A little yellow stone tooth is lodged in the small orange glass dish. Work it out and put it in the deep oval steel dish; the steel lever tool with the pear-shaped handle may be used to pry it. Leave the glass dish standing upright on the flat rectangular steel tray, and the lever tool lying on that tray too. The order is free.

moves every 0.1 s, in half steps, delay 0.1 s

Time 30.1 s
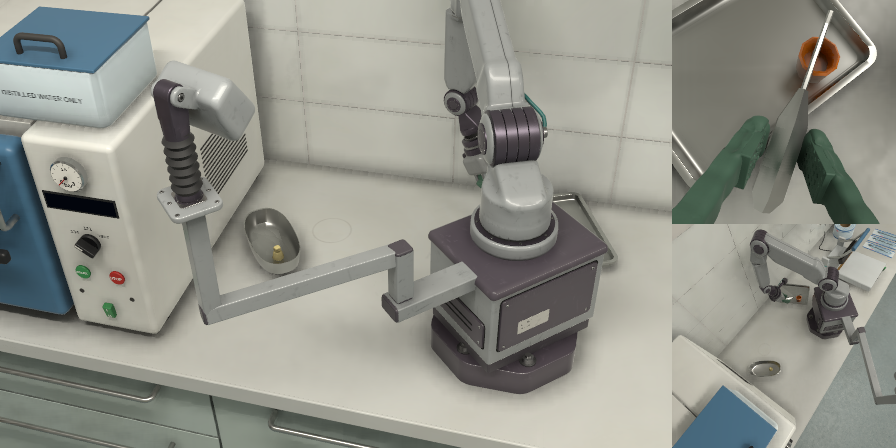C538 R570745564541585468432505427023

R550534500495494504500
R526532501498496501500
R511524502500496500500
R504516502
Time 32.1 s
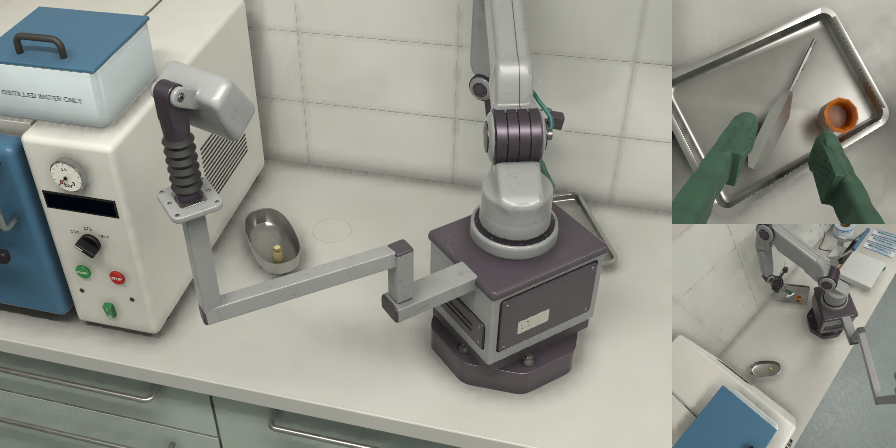C538 R579735566543586472446500416039

R494442522499484498500
R498468514499490498500
hold
hold
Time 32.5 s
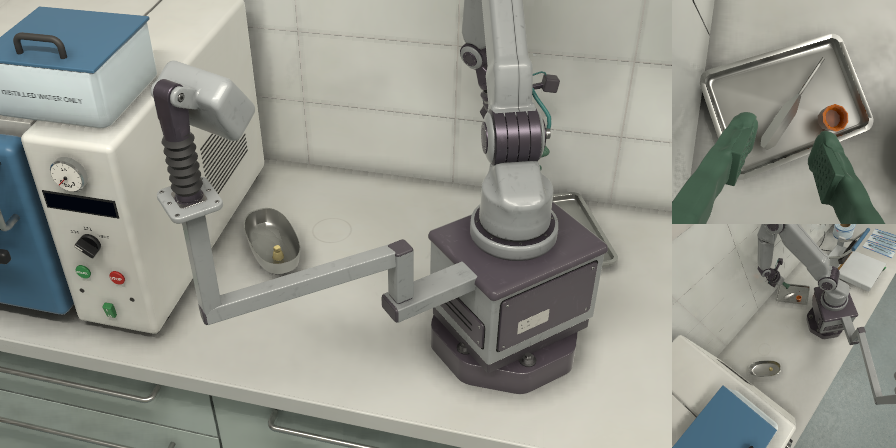C538 R577723570547586478456500410039

hold
hold
hold
hold
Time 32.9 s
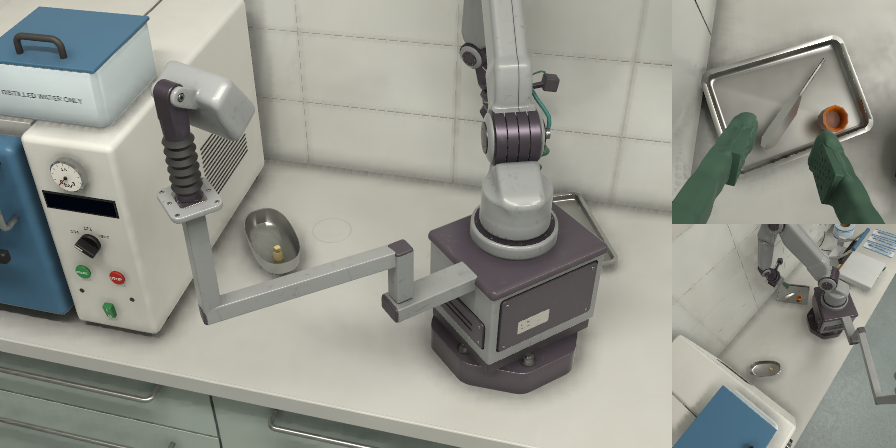C538 R577722570547586478457500410039

hold
hold
hold
hold
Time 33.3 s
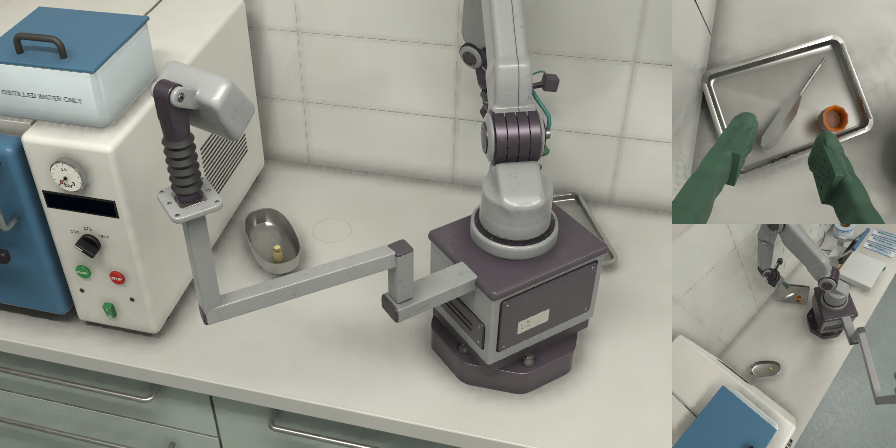C538 R577722570547586478457500410039

done
